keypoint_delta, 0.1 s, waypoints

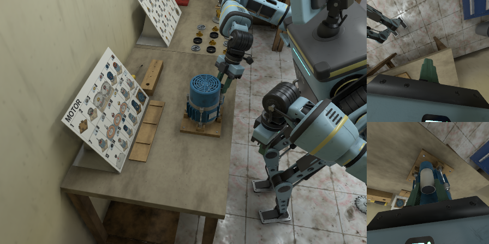R 158 776 900, -28 94 -20, 57 0 -82, 34. L 246 695 519, 0 100 0, -71 0 -71, 0. Base. Camera 927, 0 74 67, 100 -1 0

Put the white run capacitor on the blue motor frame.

R499522501519500473481500527 L502500500496499501496500501 B500500500
